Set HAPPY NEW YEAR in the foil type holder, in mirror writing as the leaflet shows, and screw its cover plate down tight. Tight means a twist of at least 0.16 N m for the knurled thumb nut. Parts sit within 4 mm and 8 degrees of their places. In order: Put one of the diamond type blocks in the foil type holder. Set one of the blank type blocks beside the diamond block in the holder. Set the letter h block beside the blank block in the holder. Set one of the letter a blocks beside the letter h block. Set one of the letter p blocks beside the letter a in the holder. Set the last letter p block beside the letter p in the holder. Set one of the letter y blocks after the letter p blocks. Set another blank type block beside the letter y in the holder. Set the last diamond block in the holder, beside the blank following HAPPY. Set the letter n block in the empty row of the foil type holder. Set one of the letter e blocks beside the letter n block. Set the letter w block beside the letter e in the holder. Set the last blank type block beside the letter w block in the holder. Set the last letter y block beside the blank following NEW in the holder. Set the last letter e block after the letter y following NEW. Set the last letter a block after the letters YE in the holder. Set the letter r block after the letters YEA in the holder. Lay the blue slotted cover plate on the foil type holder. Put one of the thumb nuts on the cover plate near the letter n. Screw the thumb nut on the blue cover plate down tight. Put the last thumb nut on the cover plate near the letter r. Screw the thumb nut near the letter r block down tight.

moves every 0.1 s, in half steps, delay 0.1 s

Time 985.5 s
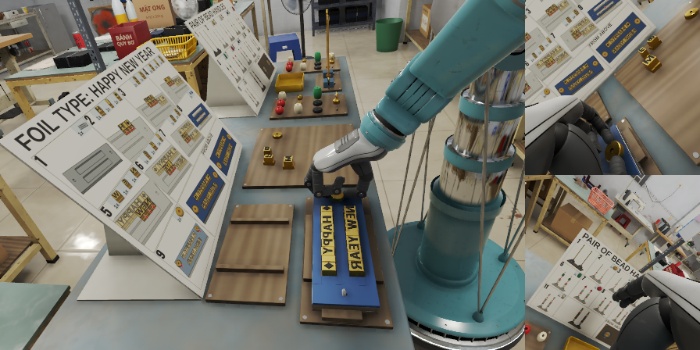C535 R521517487500600500407500537096t515488623i521606624m504606625e588517508 L524593357500600500599500488009t516470607i519436608m506456572e559490307

Lt495493498i504507498
Lt496492498i503507498
Li502507498
Lt497497500i503502500
Lt496500500i503499500
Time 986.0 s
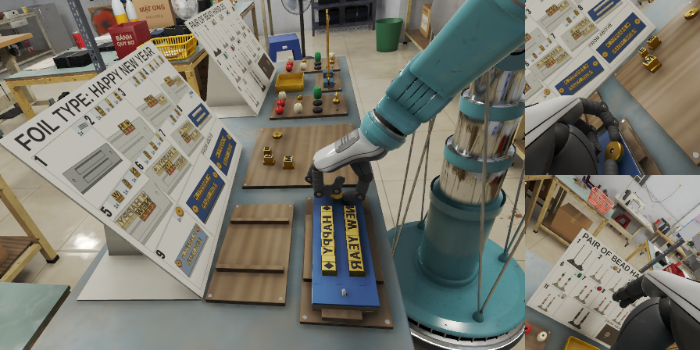C535 R521517487500600500407500537096t515488623i521606624m504606625e588517508 L524593357500600500599500488005t507467606i528440608m506456572e559490307

Lt496502500i503496500
Lt499503500i500495500
Lt506504500i495494500
Lt512504500i490495500
Lt514504500i488497500
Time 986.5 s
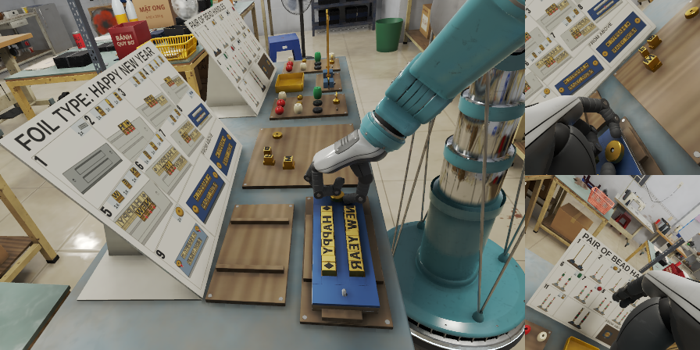C535 R521517487500600500407500537096t515488623i521606624m504606625e588517508 L524593357500600500599500488011t508470606i527434608m506456572e559490307

Lt510501499i492500499
Lt504498499i496504499
Lt501494499i500507499
Lt500493499i501508499
Lt498495499
